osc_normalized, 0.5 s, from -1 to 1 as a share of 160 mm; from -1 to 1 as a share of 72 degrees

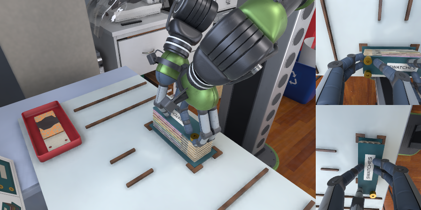R 463 118 100, 0 0 -100, -98 -18 0, 20, tips 0 -19 146, 12 18 147, -12 18 146. L 482 220 99, 0 2 -100, -8 -100 -2, 21, tips 0 20 146, 12 -18 147, -12 -18 147. Base. Camera 748 465 446, -46 -66 -60, -81 59 -3

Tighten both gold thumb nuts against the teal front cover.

[0.000, 0.000, 0.000, 0.000, 0.000, 0.000, 0.68, 0.000, 0.000, 0.000, 0.000, 0.000, 0.000, 0.000, 0.000, 0.000, 0.008, -0.003, -0.014, 0.004, -0.001, 0.494, 0.66, 0.000, 0.000, 0.000, 0.000, 0.000, 0.000, 0.000, 0.000, 0.000, 0.000, 0.000, 0.000]
